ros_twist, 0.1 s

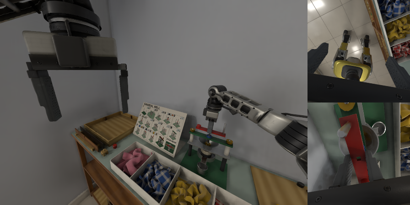R 504 -463 1080, 0 0 -100, -60 80 0, 26. L 342 31 1315, 0 0 -100, 0 -100 0, 110. Base. Camera 129 -28 1387, 91 -28 -30, -29 -96 0

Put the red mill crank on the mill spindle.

right_twist: {linear: {x: 0.000, y: 0.000, z: -0.015}, angular: {x: 0.00, y: 0.00, z: 0.00}}
right_gripper: {position: 0.016}
left_twist: {linear: {x: 0.000, y: 0.000, z: 0.000}, angular: {x: 0.00, y: 0.00, z: 0.00}}
left_gripper: {position: 0.110}
cmd_vel: {linear: {x: 0.000, y: 0.000}, angular: {z: 0.00}}
